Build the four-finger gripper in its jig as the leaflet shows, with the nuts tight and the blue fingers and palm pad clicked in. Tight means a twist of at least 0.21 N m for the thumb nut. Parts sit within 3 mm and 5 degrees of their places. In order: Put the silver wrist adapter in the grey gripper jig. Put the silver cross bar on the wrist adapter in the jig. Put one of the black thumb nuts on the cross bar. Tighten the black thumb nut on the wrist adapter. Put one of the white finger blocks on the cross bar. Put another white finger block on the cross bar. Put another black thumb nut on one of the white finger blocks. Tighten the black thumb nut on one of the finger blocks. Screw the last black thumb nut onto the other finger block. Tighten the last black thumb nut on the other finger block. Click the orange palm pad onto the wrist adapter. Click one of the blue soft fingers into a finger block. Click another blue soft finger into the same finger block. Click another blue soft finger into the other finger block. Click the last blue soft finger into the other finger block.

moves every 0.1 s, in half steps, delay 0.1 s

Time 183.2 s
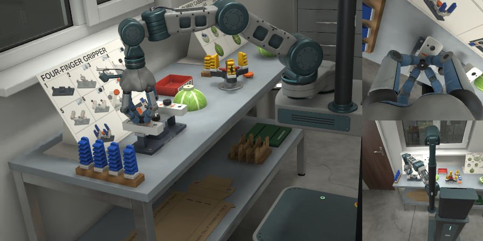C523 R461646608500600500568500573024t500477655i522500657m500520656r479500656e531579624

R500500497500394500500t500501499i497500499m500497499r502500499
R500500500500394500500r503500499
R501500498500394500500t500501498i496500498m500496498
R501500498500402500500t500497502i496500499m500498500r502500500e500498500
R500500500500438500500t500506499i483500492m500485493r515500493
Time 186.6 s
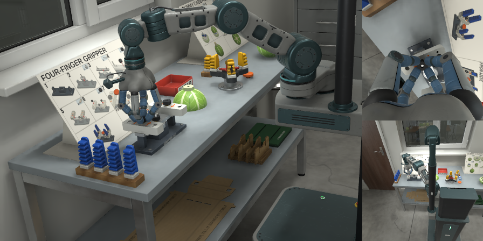C523 R461647608500600501518499598020t500479654i519500656m500519655r480500655e531578623

hold
Rt500515492i468501479m500470480r531501479
Ri469501480m500471481r530501480
R500500500500512500500t500519490i464501474m500466476r536501475
R500502500500534500500t500520489i462501472m500464474r537501473
R500502500498550499500t500518490i465501475m500467476r535501475
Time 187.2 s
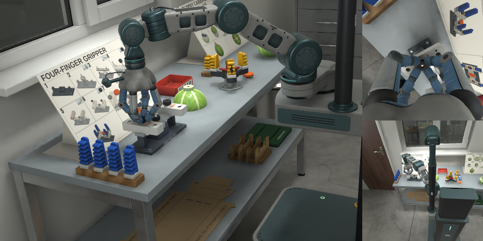C523 R461647608500600500527500596020t500479654i519500656m500519655r480500655e531578624

R500500500498556499500t500513494i471501482m500473483r528501482e499510502
R500500500500544500500t500516492i467501478m500469479r532501478
Rt500519490i464501474m500466476r536501475
R500502500500506500500t500518490i465501475m500467477r535501476
Rt500513493i472501482m500474483r528501482
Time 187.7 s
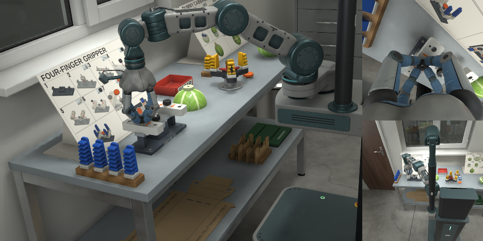C523 R461647608500600500561500580021t500479654i519500656m500519655r480500655e531580623

Rt500512494i473501483m500475484r527501483
Rt500515492i469501479m500471481r530501480
R500500500500518500500t500519489i464501473m500466475r536501474
R500500500500550500500t500520489i462501472m500464474r537501473
R500500500499556502500t500510495i479500488m500480489r521500488
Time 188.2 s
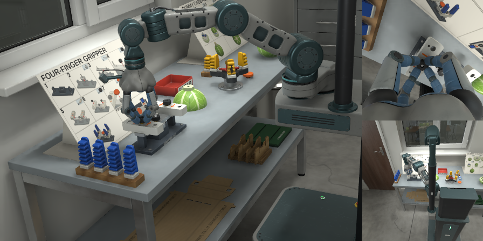C523 R461647608500600500569500572020t500479654i519500656m500519655r480500655e531580623

R500500500499532502500t500499500i501500500m500501500r499500500
R500500500500486500500
R500502500500436500500
R500502500500404500500e502500501
R500500500500394500500
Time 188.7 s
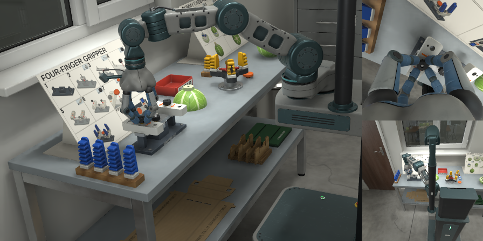C523 R461647608500600500561500579024t500477654i522500656m500521656r478500656e531579624

R498500499500394500500
R498500499500394500500i498500499m500498499r502500499
R500500500500394500500t500501500
R501500498500394500500i497500499r503500499
R501500498500418500500t500504499i487500494m500488495r513500495
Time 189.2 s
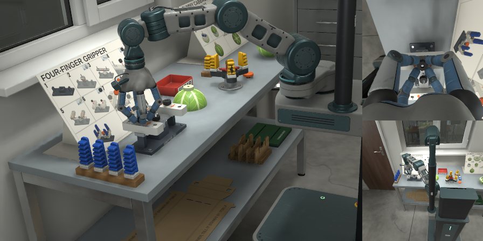C523 R461647608500600500468500595024t500477654i522500656m500521655r478500656e531578624

R500500500500458500500t500514493i472500483m500473484r528500484
R500500500t500522487i461500472m500463473r538500473
Rm500465474
Rt500518490i466500477m500469479r533500477
Rt500514493i473500483m500475485r527500483
Rt500516492i470500481m500473483r530500481
Rt500518490i466500477m500469479r533500477
Rt500516492i470500481m500472482r530500481
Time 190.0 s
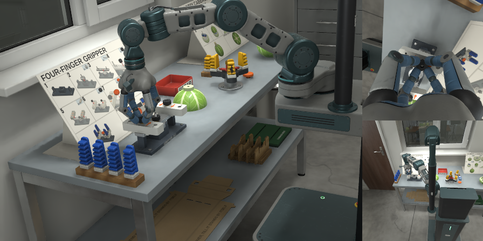C523 R461647608500600500443500582020t500479654i520500655m500518655r480500655e531577625

R500500500500512500500t500520489i465500476m500467477r535500476
R499500502500534500500t500521487i463500473m500466475r537500473e503508497
R499500502500552500500t500519489i466500476m500468478r534500476
R499500502500556500500t500514493i472500483m500475485r528500483
R499500502500544500500t500517491i469500479m500471481r532500479
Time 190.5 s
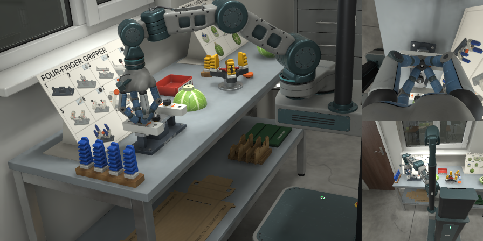C523 R461647608500600500462500593020t500479654i520500655m500518655r480500655e531578624

R499500502500522500500t500520489i465499476m500467477r535499475
Rt500521488i463499474m500466475r537499473
hold
Rr537499473
R500498500499512502500i464499474
R500498500499534502500
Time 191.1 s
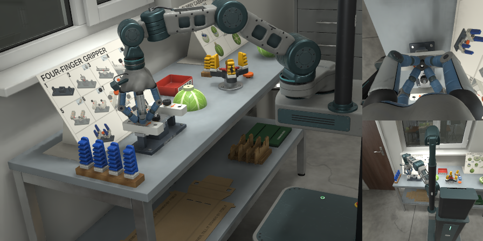C523 R461647608501600500482500598020t500479654i519500655m500518655r480500655e531578624

R500500500500550500500
R499500502500556500500t500519490i467499478m500469479r533499477e498510496
R499498502500544500500t500521487i464499474m500466475r537499473
R500498500500522500500i464499474r537499473
Rt500519489i466499477m500469478r534499476
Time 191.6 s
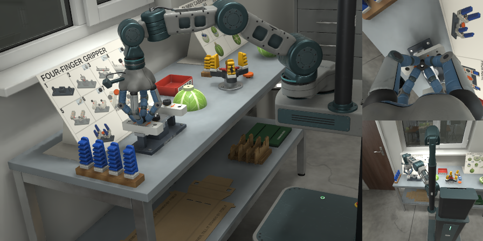C523 R461647608500600500521500598020t500479654i520500655m500518655r480500655e531579624

Rt500514493i473499484m500476485r527499483
Rt500513494i474499485m500477486r526499484
Ri474499484r526499484
R500500500500504500500t500514493i474499484r526499484
R500500500500524500500i474499484r526499484
R500500500500544500500i474498484r526498484
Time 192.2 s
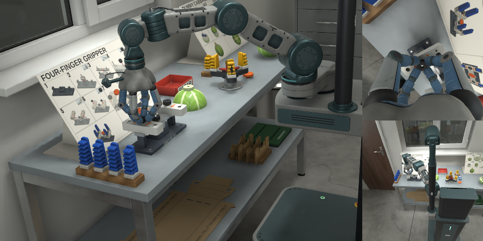C523 R461647608500600500527500596021t500479654i520500655m500518655r480500655e531579624

R500500500500554500500i474498484r526498484
R500500500500552500500t500517491i470498481m500473483r530498481
R500500500500532500500t500519489i467498477m500469479r534498477
R500498500500512500500t500522487i463498474m500466476r537498473
Rt500520489i466498477m500469479r534498476
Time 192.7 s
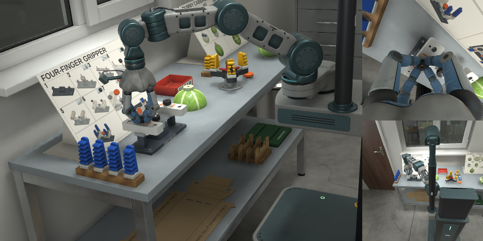C523 R461647608500600500561500580020t500479654i520500655m500518655r480500655e531579624

Rt500514492i473498483m500476485r527498483
Rt500513493i474498484m500477486r526498484
Ri474498484r526498484
Rt500514493i474498484r526498484
Ri474498484r527498484
Ri474498484r527498484
Ri474498484r527498484
Ri474498485r527498484
Ri474498485r527498484
R500498500500518500500i474498485r527498484
R502498501500552500500i474497484r527498484
R502498501500556500500t500507497i486499493m500488494r514499493e503508497
